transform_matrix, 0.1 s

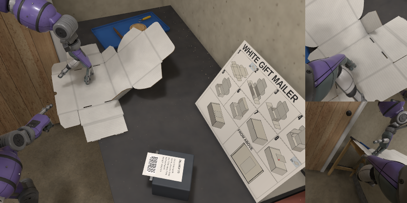R 258 115 753, 25 21 -94, 72 61 33, 0, tips 25 84 87, 26 143 97, 5 40 64, -10 38 59. L 443 205 865, -54 8 -84, -81 20 54, 96, tips 15 12 123, 21 -101 126, 4 -99 126, -13 -102 123. Base. Camera 242 -649 1615, 38 56 -74, 82 -57 0
right matrix: -0.649 0.718 0.252 0.258 0.761 0.614 0.209 0.115 -0.005 0.327 -0.945 0.753; gripper: 0.000; thumb: 0.025 0.084 0.087; index: 0.026 0.143 0.097; middle: 0.005 0.040 0.064; ring: -0.010 0.038 0.059
left matrix: -0.212 -0.814 -0.541 0.443 -0.976 0.201 0.079 0.205 0.044 0.544 -0.838 0.865; gripper: 0.096; thumb: 0.015 0.012 0.123; index: 0.021 -0.101 0.126; middle: 0.004 -0.099 0.126; ring: -0.013 -0.102 0.123
base: 0.000 0.000 0.000

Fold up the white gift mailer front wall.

right matrix: -0.650 0.717 0.251 0.266 0.760 0.615 0.210 0.128 -0.003 0.327 -0.945 0.745; thumb: 0.024 0.084 0.087; index: 0.025 0.143 0.098; ring: -0.010 0.037 0.059
left matrix: -0.215 -0.785 -0.581 0.437 -0.975 0.205 0.083 0.207 0.054 0.585 -0.809 0.850; thumb: 0.015 0.012 0.124; index: 0.021 -0.109 0.123; middle: 0.004 -0.117 0.124; ring: -0.012 -0.113 0.120
